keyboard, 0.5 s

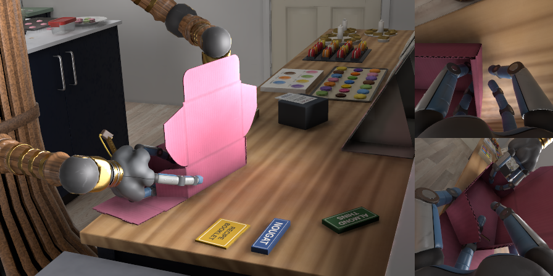R -130 572 1347, 57 33 75, 80 -1 -60, 155, tips 0 -78 179, 32 5 189, 1 96 179, -14 8 184. L 11 574 1526, 1 100 -8, -12 8 99, 38, tips 0 28 179, 29 -1 179, 1 -29 179, -28 0 179. Base. Camera 1411, -2 34 94, 100 5 0

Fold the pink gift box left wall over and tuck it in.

R> x15 L> f6 x16 index -2 3 -1 middle -1 4 -2
